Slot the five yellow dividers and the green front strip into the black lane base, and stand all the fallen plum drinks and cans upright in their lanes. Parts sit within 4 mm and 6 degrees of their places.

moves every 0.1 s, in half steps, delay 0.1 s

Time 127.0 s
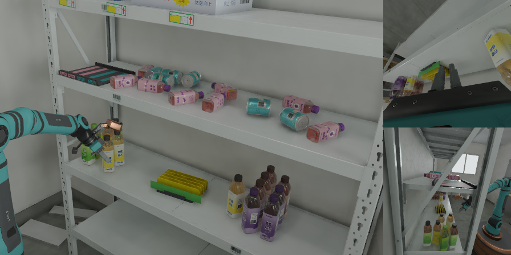C524 R415718642552583519449513585013

R643482398514518491500
R642482391514518491500
R639486386512518491500
R634484383513518489500
R624484383511516488500
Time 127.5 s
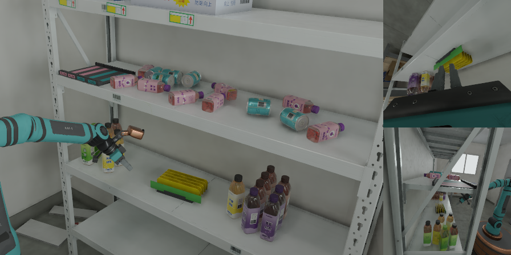C524 R445715621558579520461505592013

R611480382511516488500
R594480388509514488500
R577484399509514490500
R555488420506510491500
R540492442504508493500
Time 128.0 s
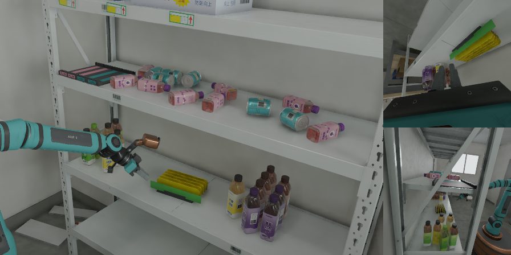C524 R466712598566573520471500596013

R525494465
hold
hold
hold
hold
hold
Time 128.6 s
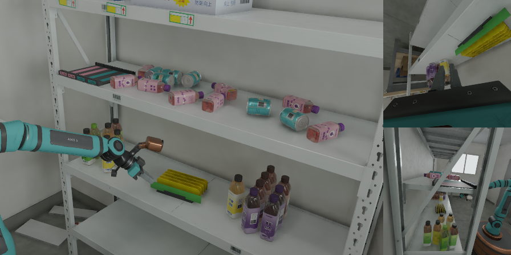C524 R471711593568571519473500596013

hold
R494498499
hold
hold
R498498500
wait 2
R507498512501506502500
R521500525503512507500
